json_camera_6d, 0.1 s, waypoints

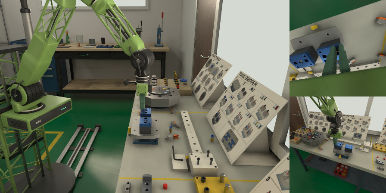R -11 61 1058, -1 94 35, 5 -35 94, 8. Camera 535, 0 -94 -35
{"arm": {"position": [-0.011, 0.061, 1.058], "rotation": [-0.999, -0.022, 0.044, 0.049, -0.350, 0.936], "gripper": 0.008}}

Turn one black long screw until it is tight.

{"arm": {"position": [-0.010, 0.061, 1.058], "rotation": [-0.996, 0.029, -0.087, -0.092, -0.348, 0.933], "gripper": 0.023}}
